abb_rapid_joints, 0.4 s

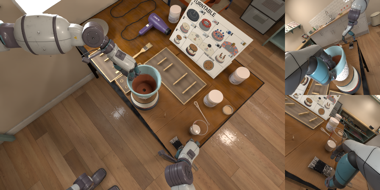R joints 69 49 -77 111 24 -69 75, 670 -176 809, 0 0 -100, 100 -9 0, 69, tips 21 13 153, 34 102 154, 9 103 154. L joints 99 64 -91 98 -64 45 132, 704 269 996, 6 -13 -99, -40 91 -14, 0, tips 22 -48 152, 34 -67 154, 9 -67 154. Torso joints 508. Base. Camera 513 -40 1695, 22 26 -94, 73 -68 -1
T_ROB_R: MoveAbsJ [68.8,49.3,-76.7,111.0,23.6,-69.5,75.2], vmax, fine, tool0;
T_ROB_R: g_MoveTo 69.2;
T_ROB_R: Set_thumb [21.4,13.0,153.1];
T_ROB_R: Set_index [33.5,102.5,154.4];
T_ROB_R: Set_middle [9.2,102.7,154.5];
T_ROB_L: MoveAbsJ [99.3,64.1,-91.5,97.9,-63.8,44.6,132.4], vmax, fine, tool0;
T_ROB_L: g_MoveTo 0.0;
T_ROB_L: Set_thumb [22.2,-47.7,152.2];
T_ROB_L: Set_index [34.2,-67.1,153.9];
T_ROB_L: Set_middle [9.0,-67.1,153.9];
Set_torso [508.2];
Set_base [0.0,0.0,0.0];

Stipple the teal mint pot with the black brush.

T_ROB_R: MoveAbsJ [67.6,48.2,-77.0,108.9,22.3,-68.4,75.2], vmax, fine, tool0;
T_ROB_R: g_MoveTo 62.2;
T_ROB_R: Set_thumb [21.4,18.2,153.1];
T_ROB_R: Set_index [33.5,99.4,154.4];
T_ROB_R: Set_middle [9.2,99.6,154.5];
T_ROB_L: MoveAbsJ [99.3,64.1,-91.5,97.9,-64.0,44.6,132.5], vmax, fine, tool0;
T_ROB_L: Set_thumb [24.0,-63.7,146.2];
T_ROB_L: Set_index [33.0,-60.9,151.9];
T_ROB_L: Set_middle [8.0,-58.1,149.2];
Set_base [0.0,-0.1,0.0];
